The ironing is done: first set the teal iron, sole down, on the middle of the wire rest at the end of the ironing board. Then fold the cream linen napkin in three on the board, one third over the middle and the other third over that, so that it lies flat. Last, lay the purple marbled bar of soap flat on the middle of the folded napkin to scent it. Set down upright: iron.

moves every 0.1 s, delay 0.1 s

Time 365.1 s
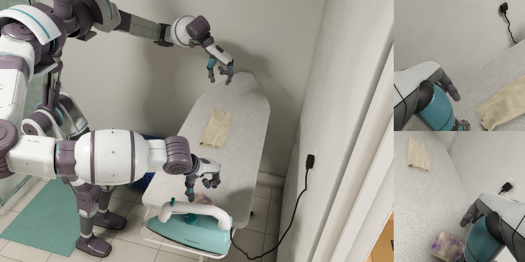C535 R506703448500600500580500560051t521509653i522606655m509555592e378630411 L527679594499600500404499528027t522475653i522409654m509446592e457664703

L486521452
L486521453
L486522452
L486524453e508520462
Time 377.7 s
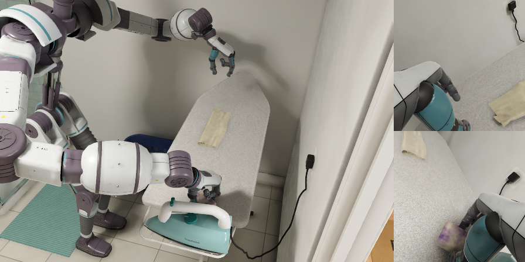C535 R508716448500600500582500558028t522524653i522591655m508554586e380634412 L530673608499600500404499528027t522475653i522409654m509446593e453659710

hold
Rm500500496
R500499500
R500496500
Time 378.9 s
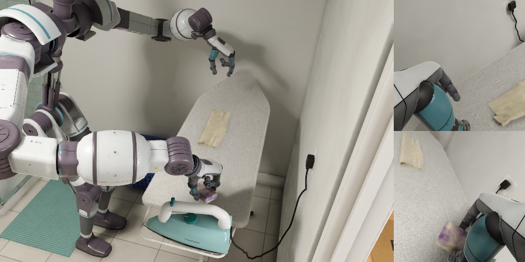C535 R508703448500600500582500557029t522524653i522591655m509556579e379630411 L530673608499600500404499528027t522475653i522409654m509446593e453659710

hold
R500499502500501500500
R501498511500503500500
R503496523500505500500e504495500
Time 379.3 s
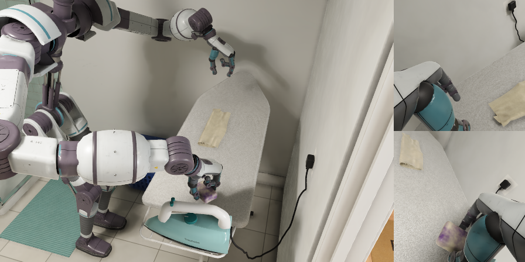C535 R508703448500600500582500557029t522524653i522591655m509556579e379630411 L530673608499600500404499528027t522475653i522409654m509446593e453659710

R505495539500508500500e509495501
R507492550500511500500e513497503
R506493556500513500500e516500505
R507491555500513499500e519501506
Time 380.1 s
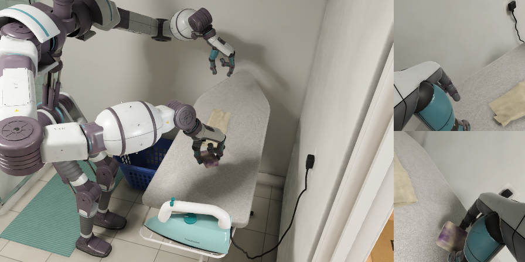C535 R513698487500600500596500529029t522524653i522591655m509556579e391630415 L530673608499600500404499528027t522475653i522409654m509446593e453659710

R507496556500512500500e537512519
R507498556500513499500e539513522
R507501557500513499500e541515526
R507502557500513500500e543515530
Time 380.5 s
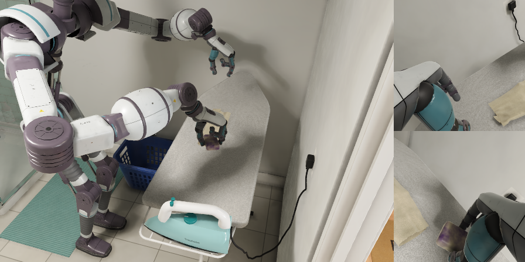C535 R516697510500600500599500511029t522524653i522591655m509556579e406635423 L530673608499600500404499528027t522475653i522409654m509446593e453659709

R507503556500513500500e544516534
R507503556500512500500e544516537
R506504556500512500500e543516541
R506505556500512500500e542515545
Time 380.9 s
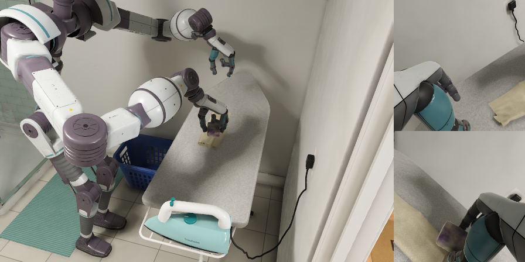C535 R519699535500600500600500491029t522524653i522591655m509556579e428643440 L530673608499600500404499528027t522475653i522409654m509446593e453660709

R507506556500513500500e541514548
R507509553499512500500e537515549
R505515542499509499500e527516541
R503521529500506499500e515515530
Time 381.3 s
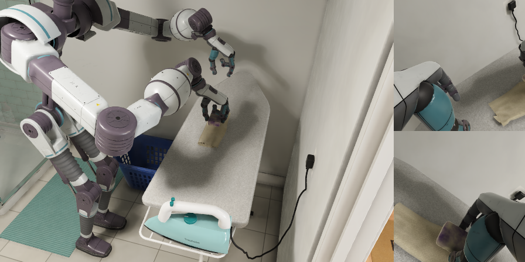C535 R521701554499600500597501477029t522524653i522591655m509556579e440648455 L530673608499600500404499528027t522475653i522409654m509446593e453660709

R501522514500504500500
R501517505
R500511500
hold
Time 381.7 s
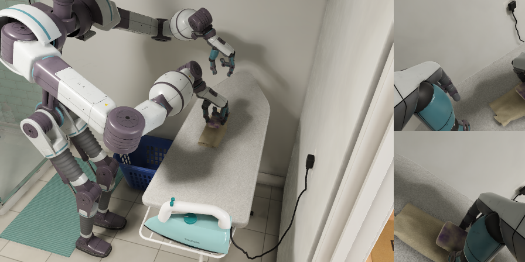C535 R522710560499600500596501472029t522524653i522591655m509556579e444653464 L530673608499600500404499528027t522475653i522409654m509446593e453659710

hold
hold
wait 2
R500499500
hold
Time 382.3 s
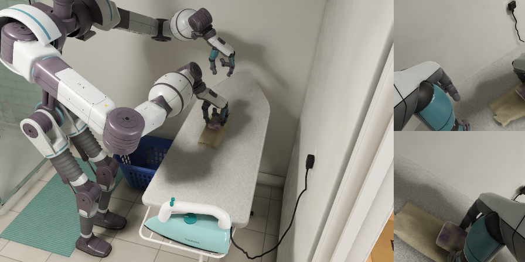C535 R522710560500600500596500472029t522524653i522591655m509556579e444654463 L530673608499600500404499528027t522475653i522409654m509446593e453659710

Rt500514498
hold
hold
R500501500
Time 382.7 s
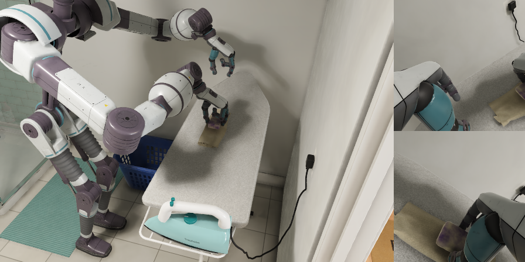C535 R522710560500600500596500472029t521524653i522591655m509556579e444654463 L530673608499600500404499528027t522475653i522409654m509446593e453659710

R500503501
R500505502
R501506502
R501506501
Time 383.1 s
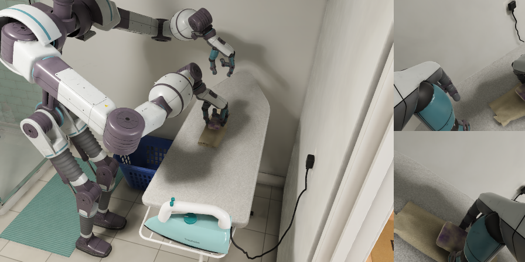C535 R522711560500600500596500472029t521524653i522591655m509556579e444654464 L530673608499600500404499528027t522475653i522409654m509446593e453659710

R500506500
R500506500
R500506500t501515498i502485498
R500505500
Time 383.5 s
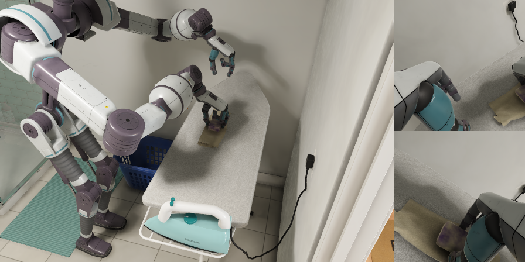C535 R522714561500600500596500472029t521524653i522591655m509556579e443656465 L530673608499600500404499528027t522475653i522409654m509446593e453659710

R500505500
R500505500t501516497i502484497
R500504500
R500499500
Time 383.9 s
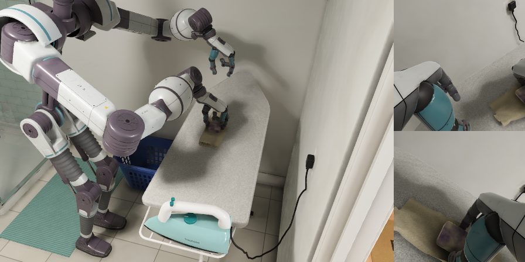C535 R522715561500600500596500472029t521524653i522591655m509556579e443657465 L530673608499600500404499528027t522475653i522409654m509446593e453659710

R500499500
hold
hold
hold
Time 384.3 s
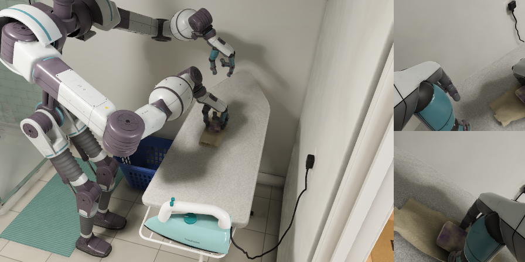C535 R522715561500600500596500472029t521524653i522591655m509556579e443657465 L530673608499600500404499528027t522475653i522409654m509446593e453659710

hold
Rt501514498i502485497
Rt501506499i501493498m500499505
Rt501497500i500503500m500501508
Rt501493500i500507500m500499511
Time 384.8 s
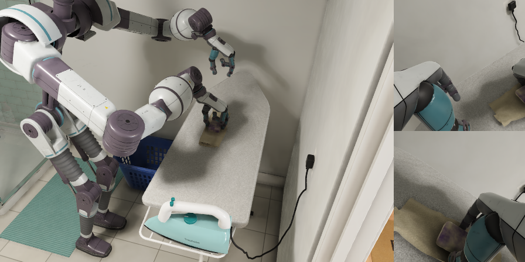C535 R522715561500600500596500472030t521523653i522592655m509555584e443657465 L530673608499600500404499528027t522475653i522409654m509446593e453659710

Rt500493500i499508500m500499509
Rt500494500
Rt500495500i500502500
Rt500499500m500500501
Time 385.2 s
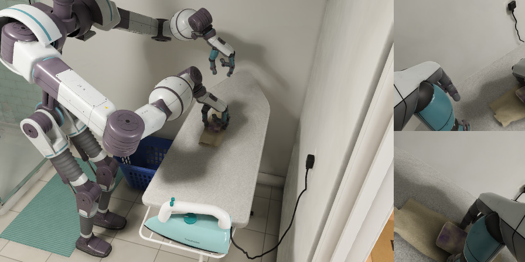C535 R522715561500600500596500472040t521516653i521599655m509554592e443657465 L530673608499600500404499528027t522475653i522409654m509446593e453659710

Ri500499500
hold
R500495500
R500485500t500501500
R498471499
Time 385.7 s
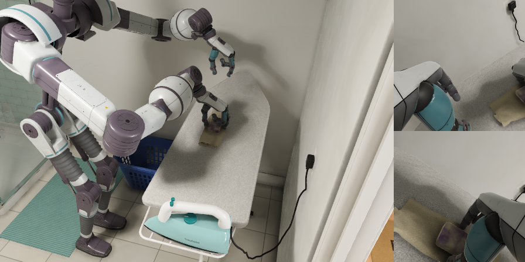C535 R522714561500600500596500472040t521516653i521599655m509554593e443657465 L530673608499600500404499528027t522475653i522409654m509446593e453659710

R494458497e504480492
R486453493e501477487
R477455487e495479481
R468463482e489484476
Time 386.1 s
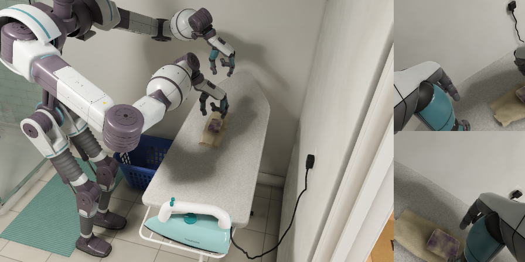C535 R519697559500600500596500472039t521517653i521599655m509554593e444650462 L530673608499600500404499528027t522475653i522409654m509446593e453659710

R462469478e484487472
R459472477e482488471
R457474477e480488472
R460476479e481489474
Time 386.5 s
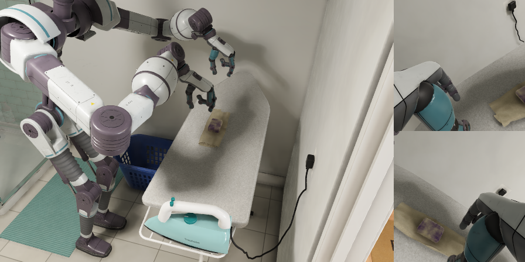C535 R503684550501600500596499472039t521517653i521599655m509554593e438644451 L530673608499600500404499528027t522475653i522409654m509446593e453659710

R465479481e483490479
R473485485e487492484
R481489489
R488493494
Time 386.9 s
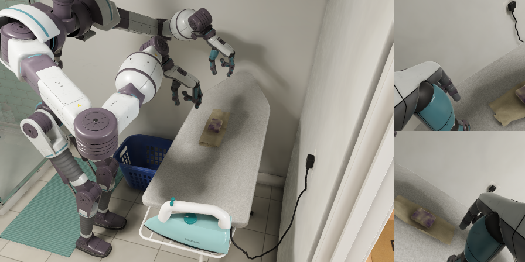C535 R490676543501600500596499472039t521517653i521599655m509554593e431640442 L530673608499600500404499528027t522475653i522409654m509446593e453659710

hold
hold
hold
R500500499
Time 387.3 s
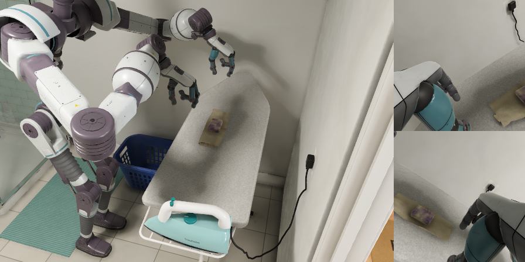C535 R488675542500600500596500472039t521517653i521599655m509554593e429639440 L530673608499600500404499528027t522475653i522409654m509446593e453659710

hold
hold
hold
hold
